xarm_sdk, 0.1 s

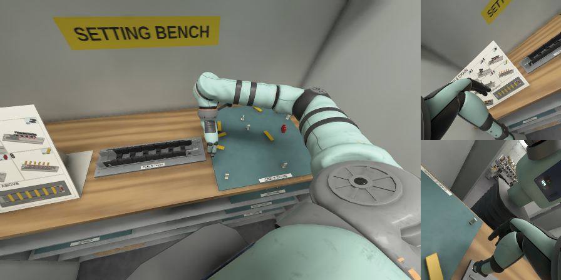R 378 -212 88, 2 1 -100, -91 41 -2, 33, tips 13 6 105, 13 65 106, 5 37 63. L 323 340 264, -1 0 -100, -100 -1 1, 81, tips 13 10 103, 18 -89 104, 3 -90 105. Base. Head -29 47. Camera 107 -38 541, 53 -33 -78, -48 -87 4
right.set_servo_cartesian([377.9, -212.3, 88.4, -179.1, 0.9, -114.3])
right.set_gripper_position(346)
right.move_thumb(12.6, 5.6, 104.7)
right.move_index(13.0, 65.4, 105.5)
right.move_middle(4.8, 36.6, 62.8)
left.set_servo_cartesian([322.5, 340.0, 264.5, 179.6, 0.2, -89.5])
left.set_gripper_position(850)
left.move_thumb(12.7, 10.3, 103.3)
left.move_index(17.8, -89.0, 104.3)
left.move_middle(3.5, -89.5, 105.2)
base.move(0.0, 0.0, 0.0)
head.move(-29.0, 47.1)

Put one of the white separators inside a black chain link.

right.set_servo_cartesian([319.6, -224.1, 87.4, -180.1, 0.4, -118.8])
right.set_gripper_position(201)
right.move_thumb(12.7, 15.3, 104.7)
right.move_index(13.0, 55.6, 105.5)
right.move_middle(4.7, 36.9, 63.4)
left.set_servo_cartesian([322.3, 339.8, 264.7, 179.6, 0.2, -89.4])
